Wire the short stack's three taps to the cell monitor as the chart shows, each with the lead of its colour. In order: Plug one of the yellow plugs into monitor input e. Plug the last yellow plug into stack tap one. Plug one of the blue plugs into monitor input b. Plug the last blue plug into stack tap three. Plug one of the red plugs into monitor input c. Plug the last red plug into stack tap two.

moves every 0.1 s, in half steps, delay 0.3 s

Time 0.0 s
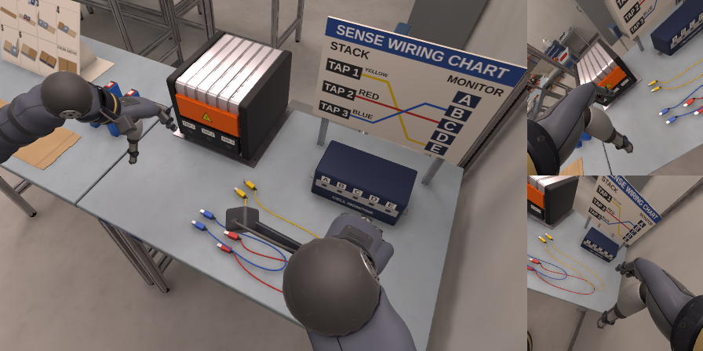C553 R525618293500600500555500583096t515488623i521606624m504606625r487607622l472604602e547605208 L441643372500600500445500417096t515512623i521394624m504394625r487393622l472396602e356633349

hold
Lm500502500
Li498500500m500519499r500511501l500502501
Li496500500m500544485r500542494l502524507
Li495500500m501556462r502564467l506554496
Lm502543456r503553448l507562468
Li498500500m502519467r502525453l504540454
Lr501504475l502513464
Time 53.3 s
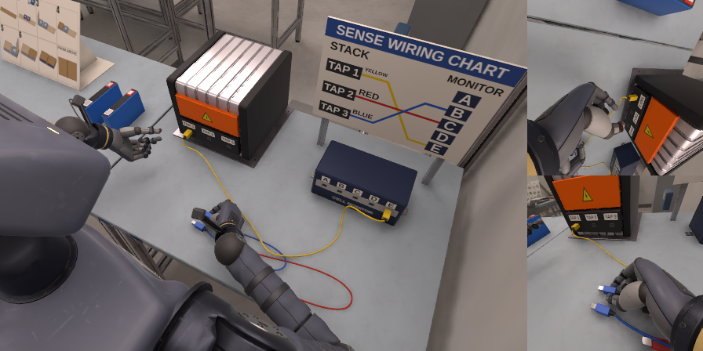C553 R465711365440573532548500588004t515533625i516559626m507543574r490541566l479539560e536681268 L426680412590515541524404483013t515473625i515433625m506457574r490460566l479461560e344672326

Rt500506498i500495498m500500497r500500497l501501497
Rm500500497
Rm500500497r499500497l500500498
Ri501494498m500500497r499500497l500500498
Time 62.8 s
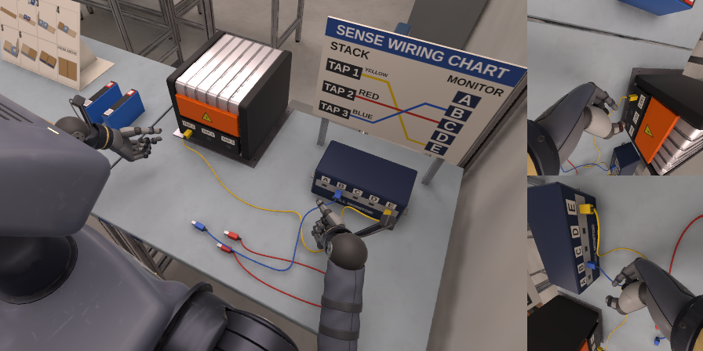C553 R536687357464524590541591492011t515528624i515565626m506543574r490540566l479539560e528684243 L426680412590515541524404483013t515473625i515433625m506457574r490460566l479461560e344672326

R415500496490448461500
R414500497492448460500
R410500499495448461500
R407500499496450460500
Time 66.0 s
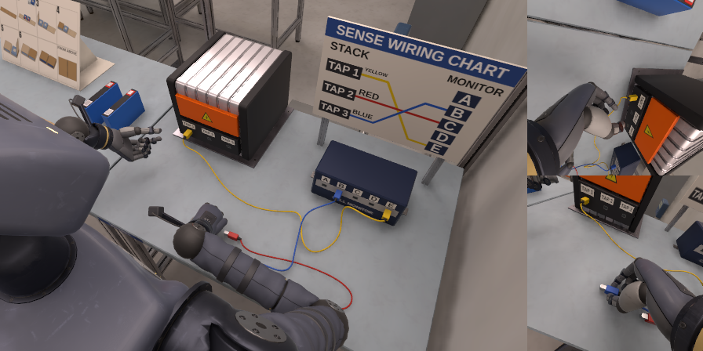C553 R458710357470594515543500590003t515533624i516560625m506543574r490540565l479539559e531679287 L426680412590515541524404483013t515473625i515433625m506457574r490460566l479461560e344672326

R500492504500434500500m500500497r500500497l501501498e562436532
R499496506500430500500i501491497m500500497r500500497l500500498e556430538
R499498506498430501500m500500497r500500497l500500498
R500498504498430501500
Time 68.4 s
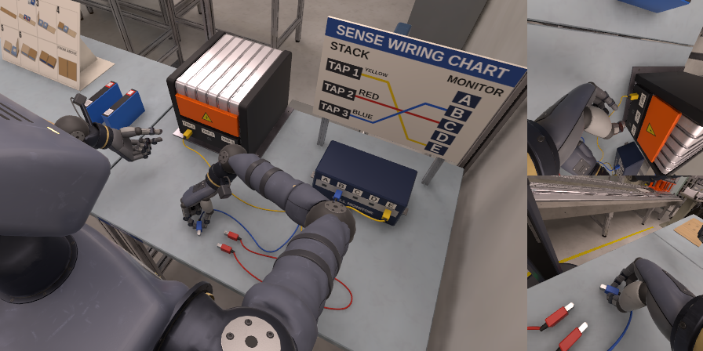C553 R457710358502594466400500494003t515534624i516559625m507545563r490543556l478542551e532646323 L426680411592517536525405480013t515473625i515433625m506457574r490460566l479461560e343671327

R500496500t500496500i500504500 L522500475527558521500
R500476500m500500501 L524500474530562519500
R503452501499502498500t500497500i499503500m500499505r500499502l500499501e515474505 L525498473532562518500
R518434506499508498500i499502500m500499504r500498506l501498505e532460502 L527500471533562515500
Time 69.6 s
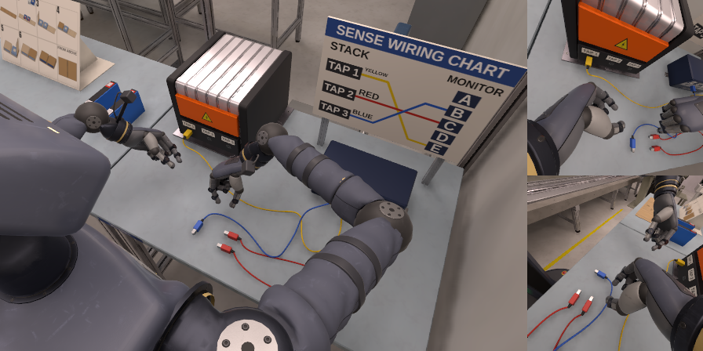C553 R479689365491593464407506537013t515528624i515567625m507543572r490539564l479539558e552633315 L442683390564555446472452417013t515473625i515433625m506457574r490460566l479461560e339657347

R600466528492556498500r500501501e537464458 L541516460521566489500
R591470526492552498500 L543518459519568488500
R580474523492544498500 L541518460515568486500
R564478519494534499500 L537524461514566484500
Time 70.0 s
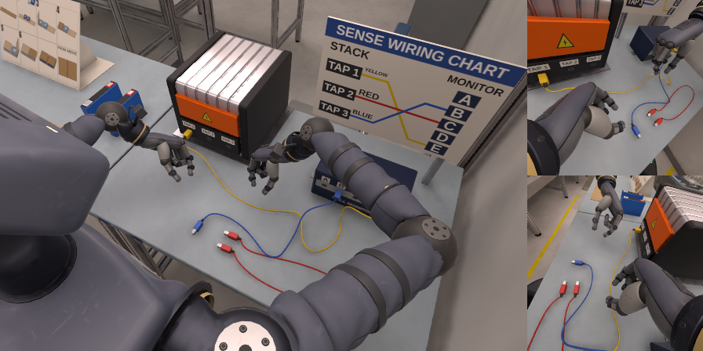C553 R501681372479591464432512572013t515528624i515567625m506543574r490540565l478539559e563626303 L449686381536564432431470435013t515473625i515433625m506457574r490460566l479461560e347661352

R546486514497526499500 L531532459514564482500
R525492506497514499500 L521540466511556479500
L511548472507546481500
L503544479505534485500
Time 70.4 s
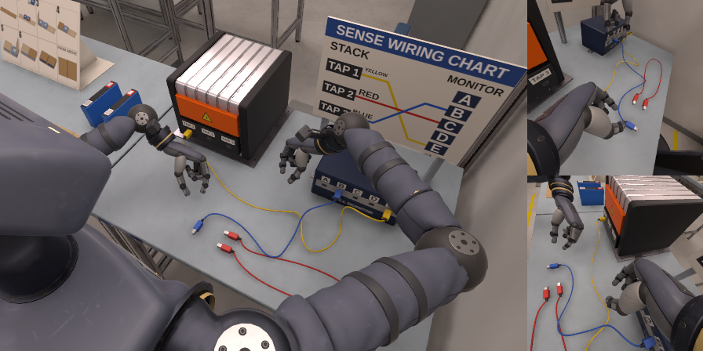C553 R517676376468589468458517589013t515528624i515567625m506543574r490540566l478539559e569621296 L457691372507570429404485475013t515473625i515433625m506457574r490460566l479461560e362667359

L499534487503524489500
L499518494500512493500
hold
L500500500
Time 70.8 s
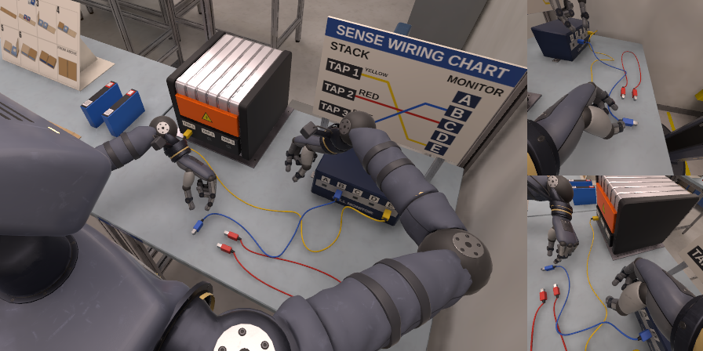C553 R519675377467589469461518590013t515528624i515567625m506543574r490540566l478539559e569620295 L458701366494573432400498507013t515473625i515433625m506457574r490460566l479461560e371671360

hold
L499500498500502500500
L501500497500508500500
L502502496500516500500
L505504492500524500500
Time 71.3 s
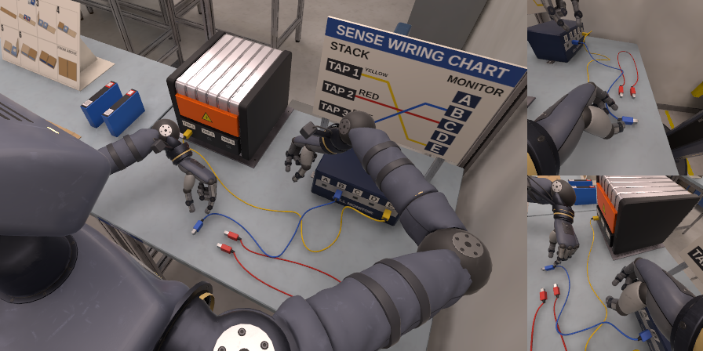C553 R519675377467589468461518590013t515528624i515567625m506543574r490540566l478539559e569620295 L458702366493573432401500510013t515473625i515433625m506457574r490460566l479461560e373672359

L505504490501528502500
L504502488501532502500
L503506486500534500500
L499518484500524500500
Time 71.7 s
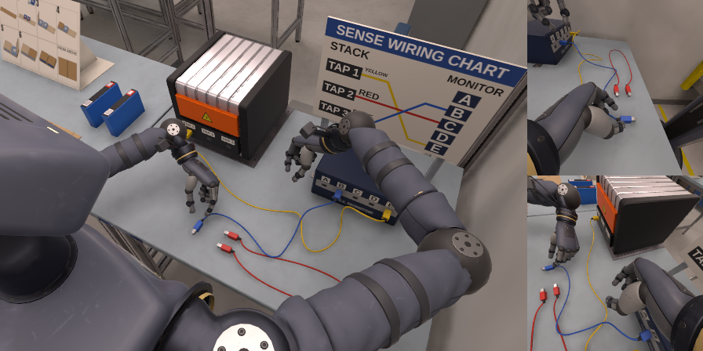C553 R519675377467589468461518590013t515528624i515567625m506543574r490540566l478539559e569620295 L459703365484573434403500524013t515473625i515433625m506457574r490460566l479461560e377672361

L496530482500514500500
L493530485
L495524492
L498514497
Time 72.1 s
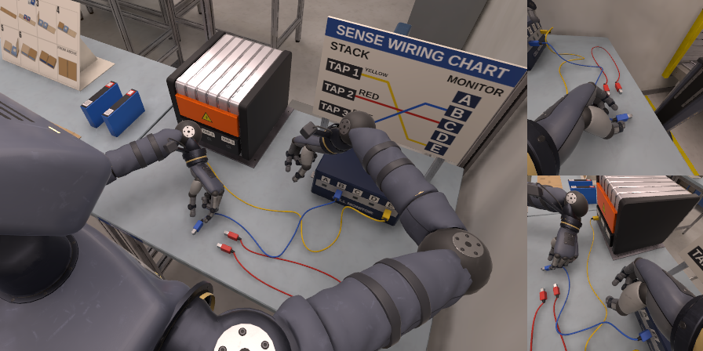C553 R519675377467589468461518590013t515528624i515567625m506543574r490540566l478539559e569620295 L458706362470573439410500543013t515473625i515433625m506457574r490460566l479461560e384671364

hold
hold
Lt500495500i500504500
Lt500494500i501505500
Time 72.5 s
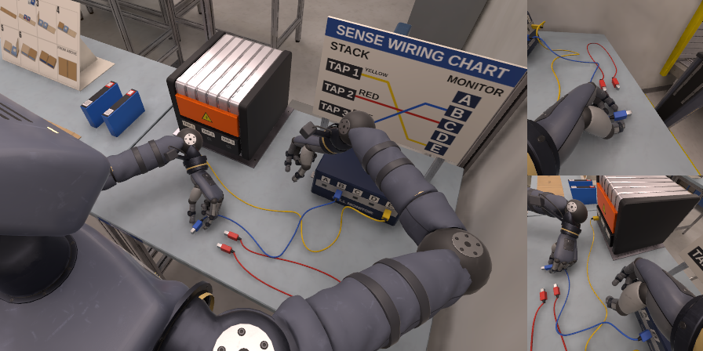C553 R519675377467589468461518590013t515528624i515567625m506543574r490540566l478539559e569620295 L457710360470573439411500545013t515473625i515433625m506457574r490460566l479461560e385672362

Li501505500
Lt500494500i501505500
Lt500495500i500505500
Lt500494500i500505500
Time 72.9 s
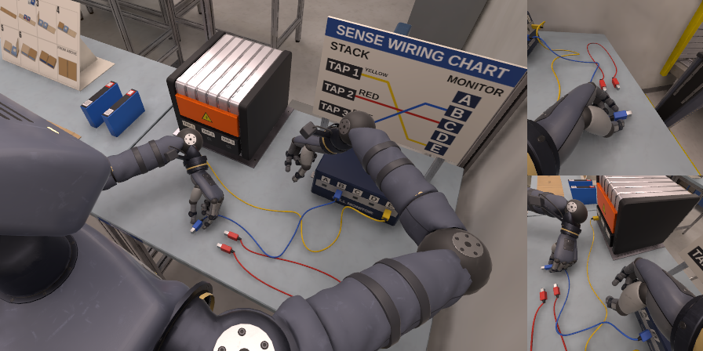C553 R519675377467589468461518590013t515528624i515567625m506543574r490540566l478539559e569620295 L458710360470573439411500545009t515470625i515436625m506457574r490460566l479461560e385672362

Lt500496499i500504499
Lt501489497i502510497m500500498r500500498l500500499
Lt502483494i503516494m500500497r500500497l500500497
Lt502482494i503517494m500500497l501500497
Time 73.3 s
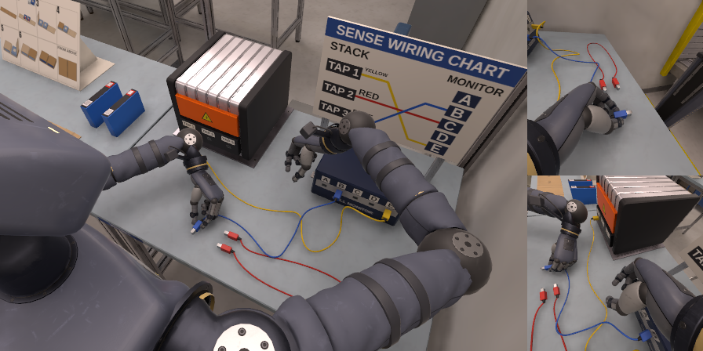C553 R519675377467589468461518590013t515528624i515567625m506543574r490540566l478539559e569620295 L458710360470573439411500545002t515466625i515440626m506457574r490460566l479461560e385672362

Lm500500497r500500497
Lm500500497r500500497l501499498
Lm500500497l501500498
Lm500500497r500500497l500500498
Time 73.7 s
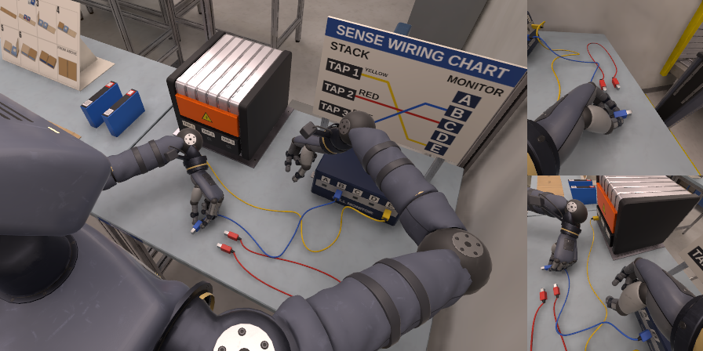C553 R519675377467589468461518590013t515528624i515567625m506543574r490540566l478539559e569620295 L457710360470573439411500545001t515464625i516441626m506456572r490460564l479461557e385672362

Lm500500497l500500498
L499498498
L499484498501492502500m500500497r500499497l500499498
L498466501503480505500
L498452504503468508500
L496446505502458511500m500499498r500499499l500499499
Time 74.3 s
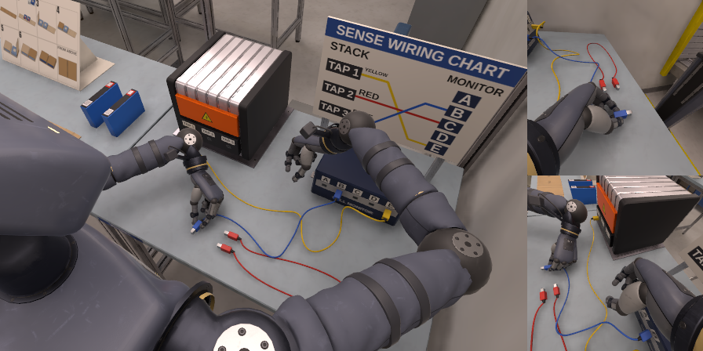C553 R519675377467589468461518590013t515528624i515567625m506543574r490540566l478539559e569620295 L457710360470573439410500544001t515464625i516441626m507456567r490460559l479460554e385672362

L496454509501448516500
L498466515499440522500
L498478520498436523500r499499499l500499499
L498486523495434522500
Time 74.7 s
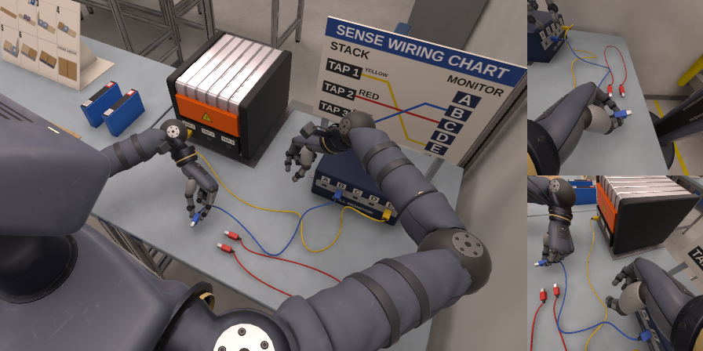C553 R519675377467589468461518590013t515528624i515567625m506543574r490540566l478539559e569620295 L457699361482573434402492518001t515464625i516441626m507456564r490459557l478459552e376671361

L499490522489434521500
L499490522487434520500
L499492522485432521500
L498492523484434519500
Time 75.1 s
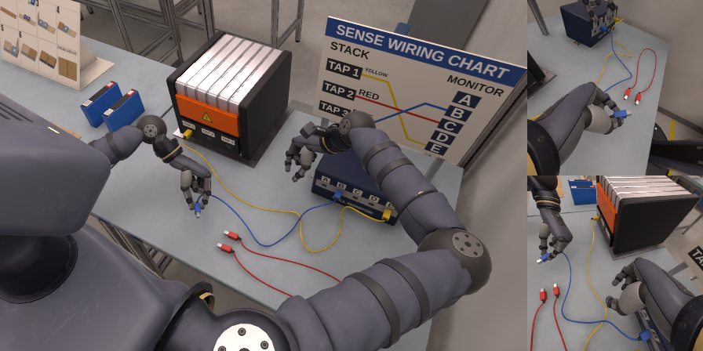C553 R519675377467589468461518590013t515528624i515567625m506543574r490540566l478539559e569620295 L458695365504570428408475471001t515464625i516441626m507455563r490458556l478458551e364669358

L498494523479434515500
L499494524476434515500
L500496523472436512500e496512479
L500500526470436509500
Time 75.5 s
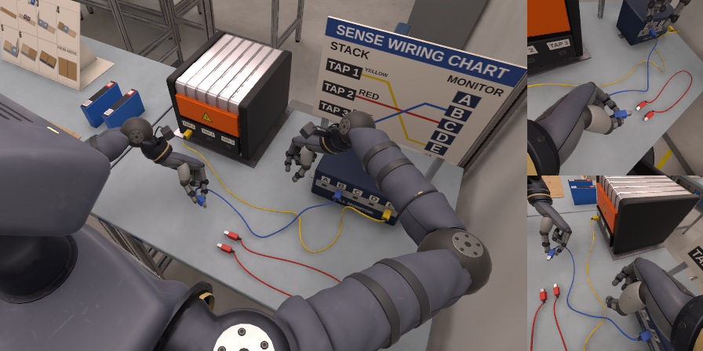C553 R519675377467589468461518590013t515528624i515567625m506543574r490540566l478539559e569620295 L459693370531563429437458435001t515464625i516441626m507455563r490458556l478458551e357668354

L501502525468438506500
L501502528466438502500
L501504528466438498500
L501504528465438496500
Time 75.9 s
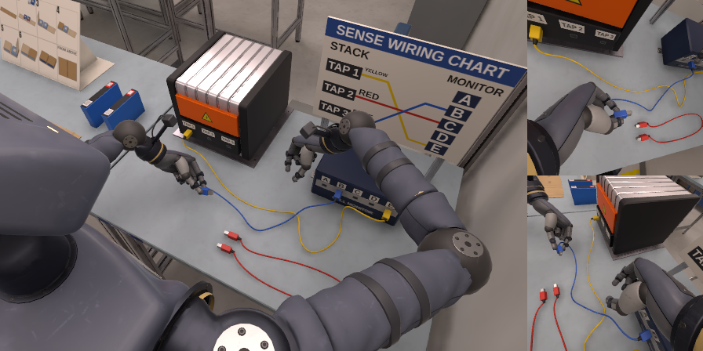C553 R519675377467589468461518590013t515528624i515567625m506543574r490540566l478539559e569620295 L460692376559553439477438425001t515464625i516441626m507455563r490458556l478458551e355670350

L504506528464440492500
L504508528467440488500
L505510527467440485500
L506508529467440481500
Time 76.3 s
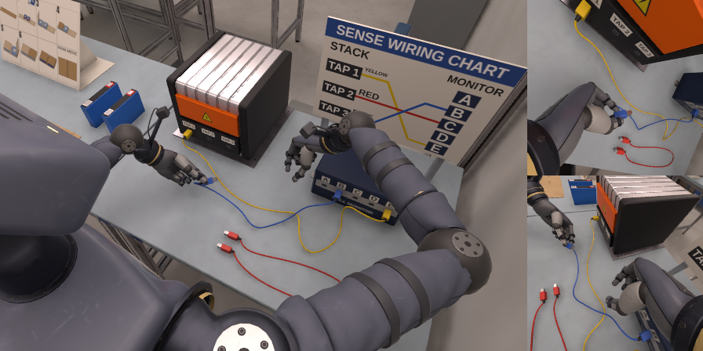C553 R519675377467589468461518590013t515528624i515567625m506543574r490540566l478539559e569620295 L461692382582539458505422438001t515464625i516441626m507455563r490458556l478458551e357674344

L508508528468440480500
L510510527472440477500
L515512531473440475500
L518514536475444475500
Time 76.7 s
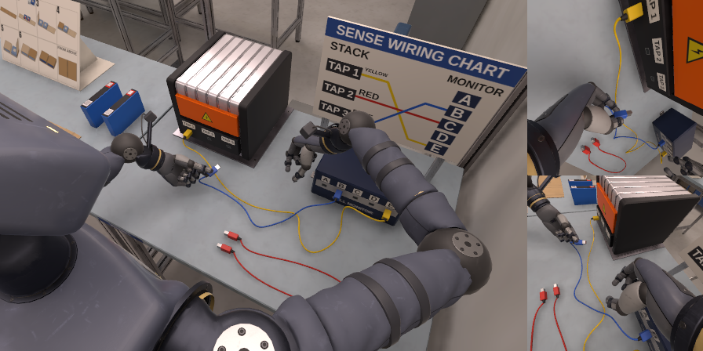C553 R519675377467589468461518590013t515528624i515567625m506543574r490540566l478539559e569620295 L462693390597522491518408466001t515464625i516441626m507455563r490458556l478458551e362681334

L522516538479452478500
L523518537484460482500
L521516534489470486500
L516512525492478491500
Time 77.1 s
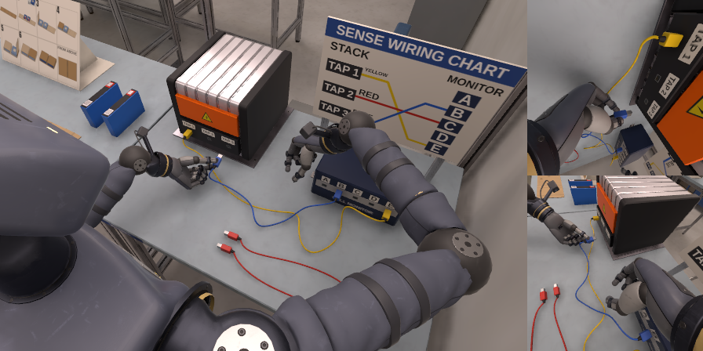C553 R519675377467589468461518590013t515528624i515567625m506543574r490540566l478539559e569620295 L466695400593505536507400495001t515464625i516441626m507455563r490458556l478458551e374688321

L508506514495488496500
hold
hold
hold
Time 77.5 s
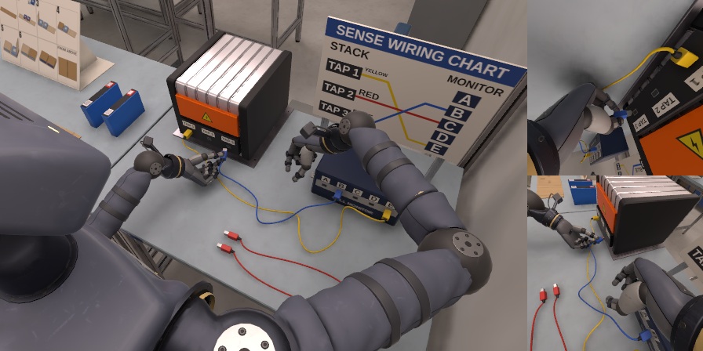C553 R519675377467589468461518590013t515528624i515567625m506543574r490540566l478539559e569620295 L470698407584500554498400504001t515464625i516441626m507455563r490458556l478458551e387691317

hold
L500500504500504500500
L499500510502506499500
L500500512502506499500
L502500511500506500500
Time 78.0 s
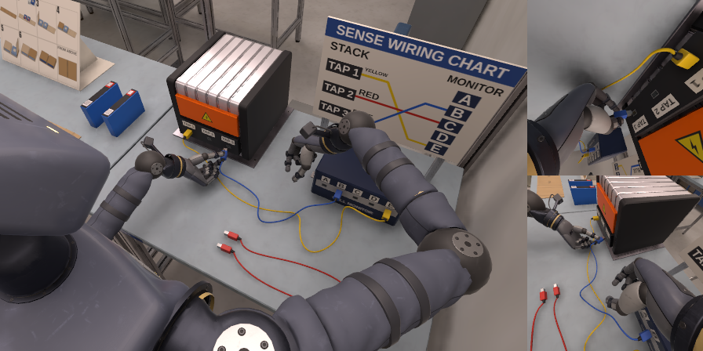C553 R519675377467589468461518590013t515528624i515567625m506543574r490540566l478539559e569620295 L470699408584500555497400504001t515464625i516441626m507455563r490458556l478458551e388692317

L503500508
L504500507
L505500504
L507500500
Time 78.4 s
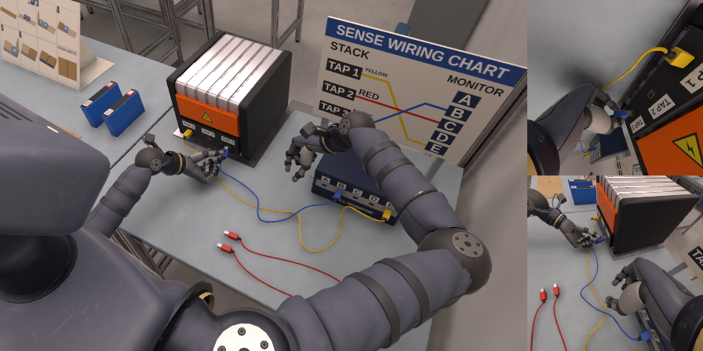C553 R519675377467589468461518590013t515528624i515567625m506543574r490540566l478539559e569620295 L470699410586500551497400504001t515464625i516441626m507455563r490458556l478458551e387691320

L504498500499504498500
L502498503499508498500
L498500508496514498500
L495500510493518497500e476490541
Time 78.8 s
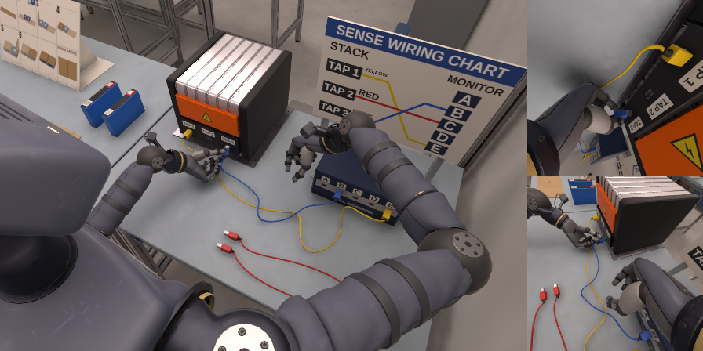C553 R519675377467589468461518590013t515528624i515567625m506543574r490540566l478539559e569620295 L471699411586500550497400504001t515464625i516441626m507455563r490458556l478458551e388691321

L493498511491508496500e486494527
L495498510489492497500e504500507
L500498507493480500500
L500496507495474503500
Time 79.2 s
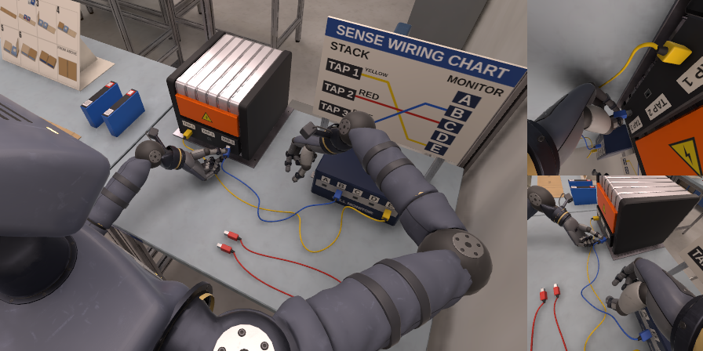C553 R519675377467589469461518590013t515528624i515567625m506543574r490540566l478539559e569620295 L471699411591500542496400508001t514464625i516441626m507455563r490458556l478458551e385690327

L500496507499472506500
L501498506501472506500
L502498503504474510500
L502498503504476510500
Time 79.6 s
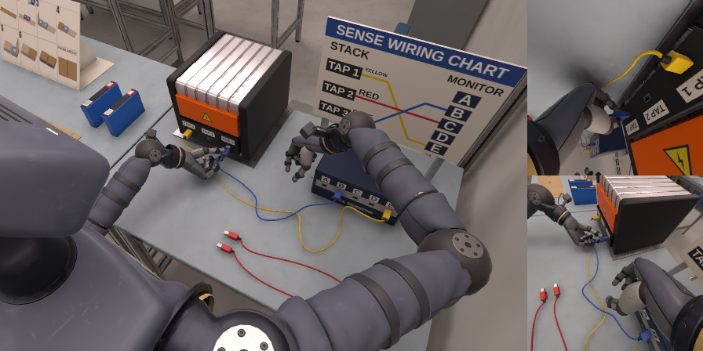C553 R519675377467589469461518590013t515528624i515567625m506543574r490540566l478539559e569620295 L470699412586503551495401513001t513464625i516440626m507455563r490458556l478458551e387690325

L502498503503486505500
hold
R499500503 L500500507501498502500
hold
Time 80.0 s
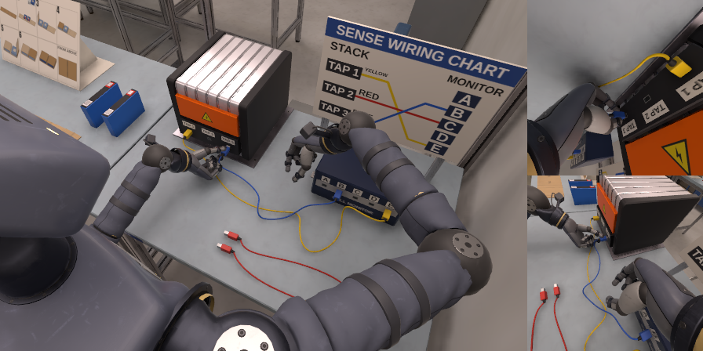C553 R519675377467589469461518590013t515528624i515567625m506543574r490540566l478539559e569620295 L470698413575507566499401511001t513464625i516441626m507455563r490458556l478458551e395692319

hold
L499498510496506498500t504480493i503520493r500499500
L498500515492512495500t505471487i505529487l501501501
L500500519493508493500t506468485i506532484
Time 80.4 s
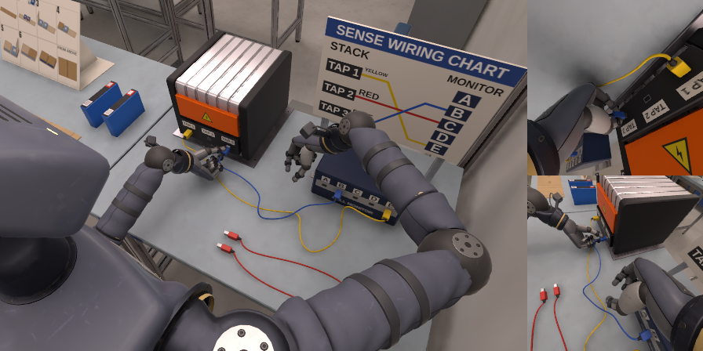C553 R519675377467589469461518590013t515528624i515567625m506543574r490540566l478539559e569620295 L470698413573507568500401510001t513464625i516440626m507455563r490458556l478458551e396692318

L504498521493502493500
L508496521494498494500
L511496521495498496500l500499499
L512496523498498497500
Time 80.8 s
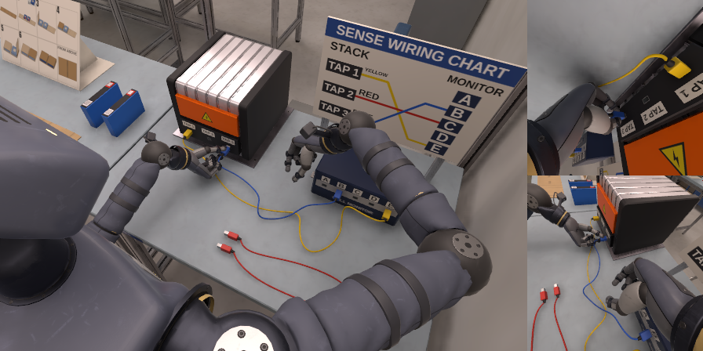C553 R519675377467589469461518590013t515528624i515567625m506543574r490540566l478539559e569620295 L470698414578507563497401515000t511462624i516441626m507455563r490457556l478459551e394691322

L512496523498498497500
L510496520
L512496519501498497500
hold
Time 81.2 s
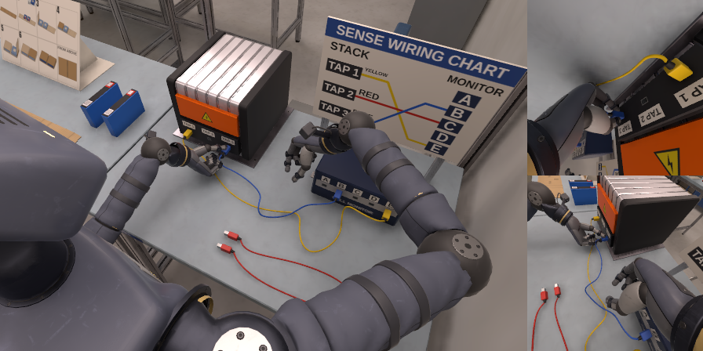C553 R519675376467589469461518590013t515528624i515567625m506543574r490540566l478539559e569620295 L471698415578508562494402520000t510462624i516440626m507455563r490457556l478458551e395691324

hold
hold
Re497530495
Re494546494
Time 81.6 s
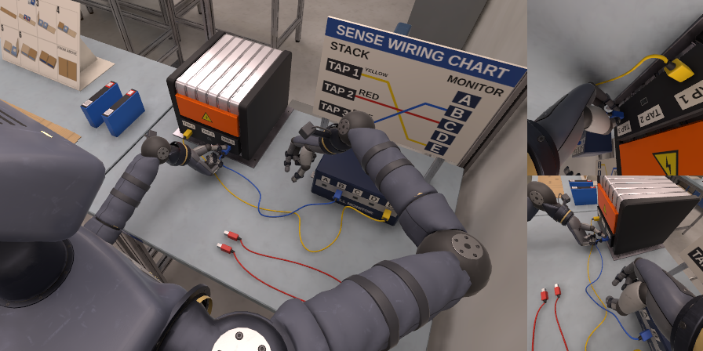C553 R519675376468589469461518590013t515528624i515567625m506543574r490540566l478539559e569620295 L471698415578508562493403521000t510461623i516440626m507455563r490457556l478458551e396691324

R503506505500500500500e491550494
Re488552496
R502504503e486552497
Re483550499
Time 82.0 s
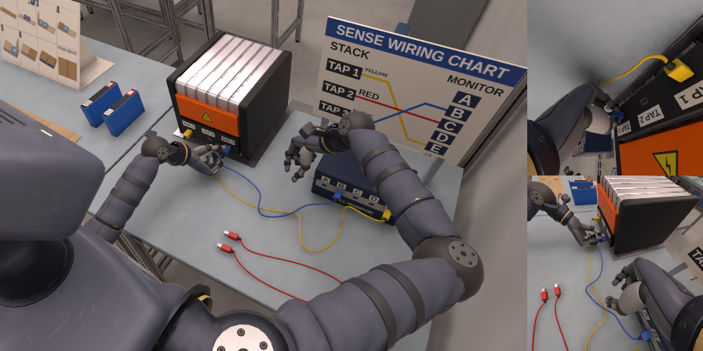C553 R519675376467589469461518590013t515528624i515567625m506543574r490540566l478539559e568625295 L471698415578508562493403521000t509461623i516440626m507455563r490457556l478458551e396691324

Re479550501
Re476550503
R503504505e473550505
Re473544505
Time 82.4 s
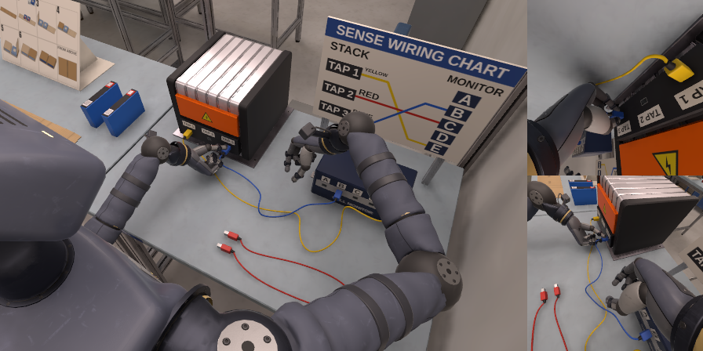C553 R519675376468589469461517591013t515528624i515567625m506543574r490540566l478539559e565637294 L471698415578508562493403521000t509461623i516440626m507455563r490457556l478458551e396691324

hold
hold
hold
R494512490500510504500 L508496514t509472488i505530486
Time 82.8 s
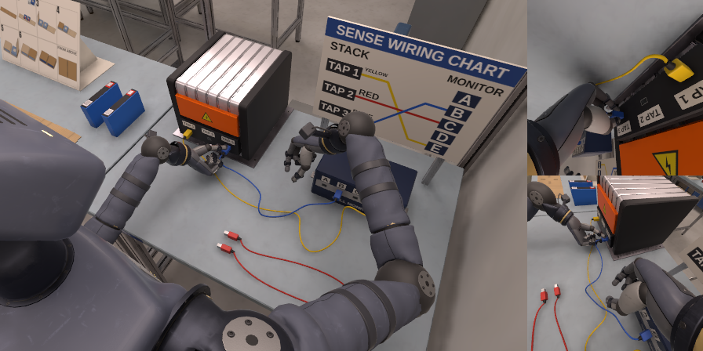C553 R519675376467589469461517591013t515528624i515567625m506543574r490540566l478539559e560647295 L471698415578508562493403521000t509461623i516440626m507455563r490457556l478458551e396691324

R480520472501522509500 L505496508t508475489i504528487e498500504
R467528455502534515500 L506496506t507483493i503520491m500500502r500501501l500501501e497500502
R457532442504542518500 L504496502t506499499i500505497m500502506r500502506l501502505
R446538428507548519500 Lt505510500i498495499m500500507l501503506
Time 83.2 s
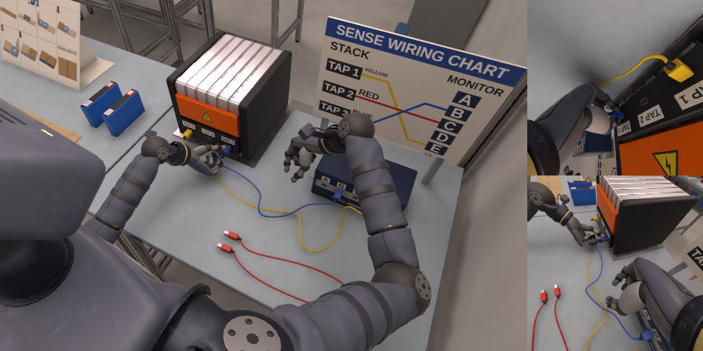C553 R518676375466589470464517592013t515528624i515567625m506543574r490540566l478539559e560649293 L471698415578508562493403521000t509461623i516440626m507455563r490457556l478458551e395691324

R439542418510552520500e491544369 Lt505512501i499494500m500501505l501502507
R436544415511552521500 Lt504512501i499493500m500500504r500500502
R434544421513550520500 Lt501506501m499500504r500500502l500500502
R442552442512542516500 Lt500501500i500499500m499500505r500500502l500500501
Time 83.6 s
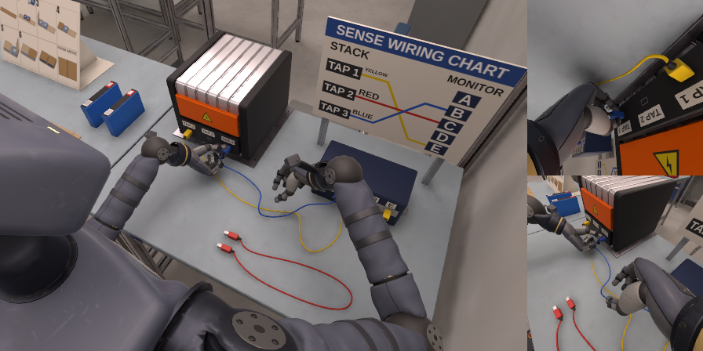C553 R508683364448585487492510599013t515528624i515567625m506543574r490540566l478539559e562657272 L471698415578508563493402521001t512464623i516438625m507456568r490459561l479460555e395691324

R453562466509534511500 L499502498m499499506r500500502
R465560486507524507500 L486502490m500500506
R478550499505514504500 L472500477501500502500m500499504r500501501
R491530501 L464488468510506508500i500501500m500500501r500501501
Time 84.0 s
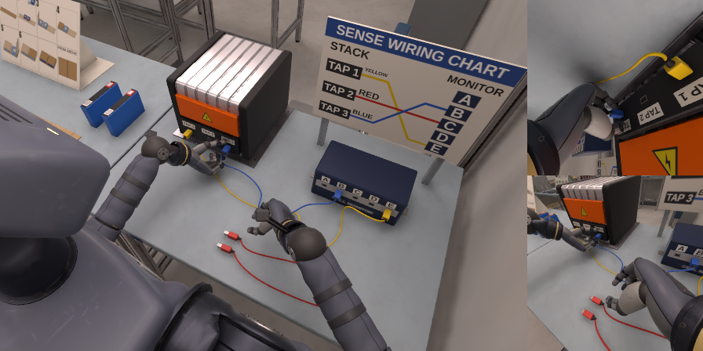C553 R494692348437576516527502596013t515528624i515567625m506543574r490540566l478539559e553667245 L471697415578507563493402520015t516474624i515432625m506456573r490459564l478461559e395691324

R497512499 L463472467521512518500m500500498
L468458468529518524500r500500501
L474448469534522528500m500500498
L476446465531524528500m500500498e462494503
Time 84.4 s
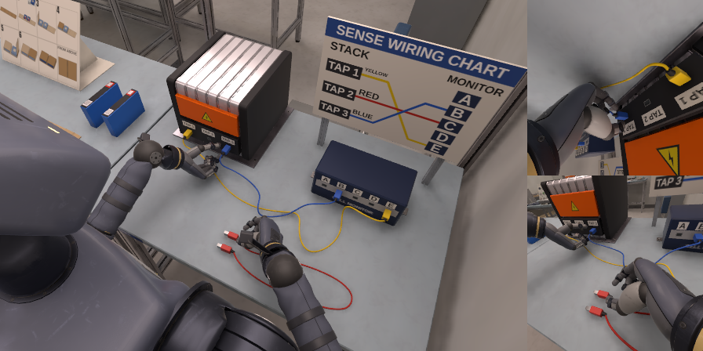C553 R489702347437573526539500592013t515528624i515567625m506543574r490540566l478539559e542675238 L466697411578507562496402517014t515473624i515433625m506456578r490460565l478461559e390691320

L477450463524524523500e471494499
L478458464515520517500e472494504
L481468469507516512500
L488482481503510505500
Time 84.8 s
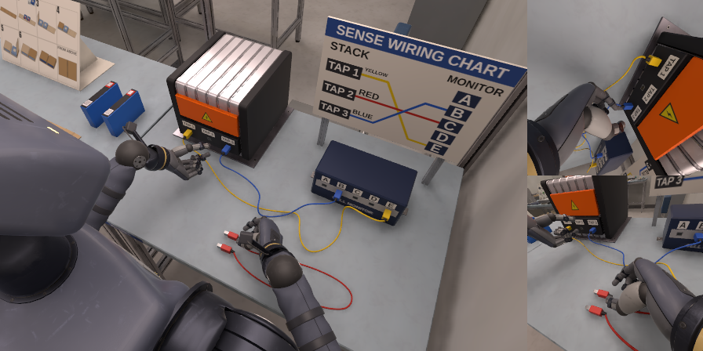C553 R489703347437573526539500592013t515528624i515567625m506543574r490540566l478539559e542675238 L459686403586511551516402493013t515473624i515433625m506456575r490460566l478461559e380690319

hold
hold
hold
R489508505500502500500
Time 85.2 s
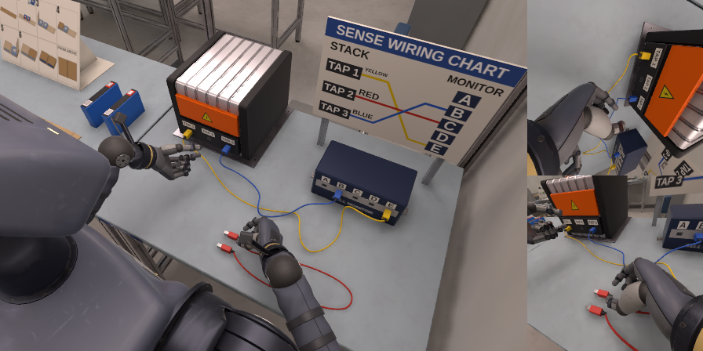C553 R489703347437573526539500592013t515528624i515567625m506543574r490540566l478539559e542675238 L456679396590515541524404483013t515473624i515433625m506456575r490460566l478461559e374689320

R479518508
R476526510
R476528510
R484526505
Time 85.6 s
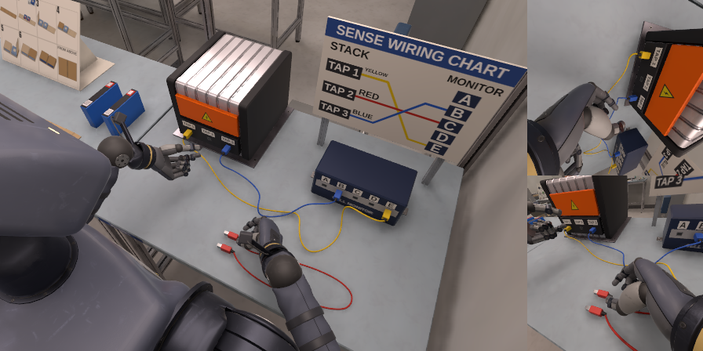C553 R488704348437573527539500592013t515528624i515567625m506543574r490540566l478539559e541676238 L456679396590515541524404483013t515473624i515433625m506456575r490460566l478461559e374689320

R494520501
R498512501
hold
hold
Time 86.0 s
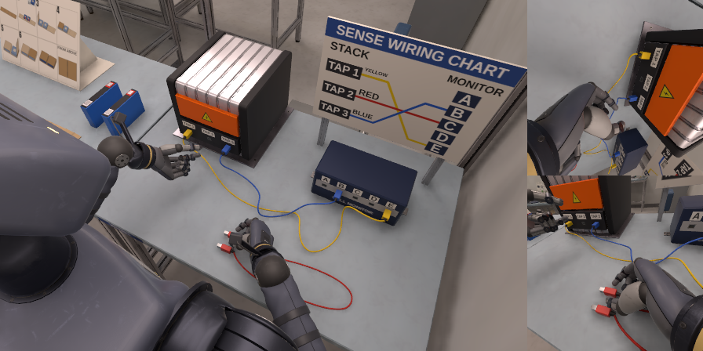C553 R483709349437573527539500592013t515528624i515567625m506543574r490540566l478539559e535680239 L456679396590515541524404483013t515473624i515433625m506456575r490460566l478461559e374689320

Rt500502500i500497500
Rt500503500i500496500
hold
Rt500503500i500496500
Ri500496500
